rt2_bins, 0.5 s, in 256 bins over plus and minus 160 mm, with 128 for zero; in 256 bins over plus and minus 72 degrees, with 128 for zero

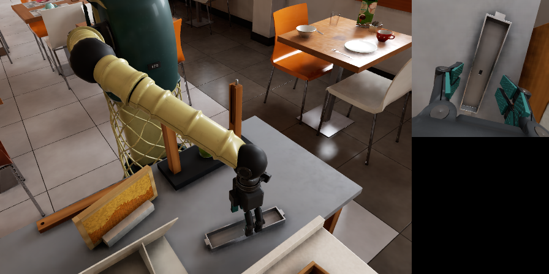R 948 -59 64, 0 0 -100, 99 -15 0, 78. Base. Camera 1356 -397 810, -68 37 -64, 51 86 -5

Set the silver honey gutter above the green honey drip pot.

0 127 129 97 128 128 127 78 128 128 128
